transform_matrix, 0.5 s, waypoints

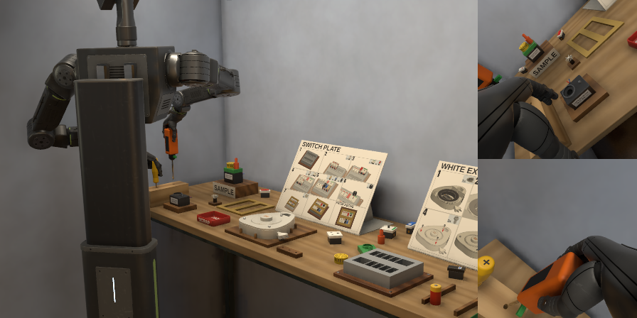R 601 65 266, 0 0 -100, 61 79 0, 36, tips 13 15 104, 17 64 105, 3 64 105, -10 64 102, -23 59 92. L 403 91 152, 0 0 -100, -77 64 0, 81, tips 13 11 103, 20 -89 104, 5 -90 105, -8 -34 55, -18 -33 50. Base. Camera -1764 -767 669, 96 22 -20, 22 -98 -3
right matrix: -0.793 0.610 0.000 0.601 0.610 0.793 -0.001 0.065 -0.001 -0.001 -1.000 0.266; gripper: 0.036; thumb: 0.013 0.015 0.104; index: 0.017 0.064 0.105; middle: 0.003 0.064 0.105; ring: -0.010 0.064 0.102; little: -0.023 0.059 0.092
left matrix: -0.639 -0.769 -0.001 0.403 -0.769 0.639 0.000 0.091 0.001 0.001 -1.000 0.152; gripper: 0.081; thumb: 0.013 0.011 0.103; index: 0.020 -0.089 0.104; middle: 0.005 -0.090 0.105; ring: -0.008 -0.034 0.055; little: -0.018 -0.033 0.050
base: 0.000 0.000 0.000

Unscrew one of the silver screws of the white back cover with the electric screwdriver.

right matrix: -0.793 0.609 0.000 0.595 0.609 0.793 -0.001 0.061 -0.001 -0.001 -1.000 0.300; gripper: 0.022; thumb: 0.016 0.048 0.093; index: 0.017 0.043 0.100; middle: 0.003 0.055 0.103; ring: -0.011 0.060 0.101
left matrix: -0.639 -0.769 0.000 0.403 -0.769 0.639 0.000 0.091 0.000 0.000 -1.000 0.152; thumb: 0.013 0.010 0.103; ring: -0.008 -0.033 0.055; little: -0.017 -0.033 0.050
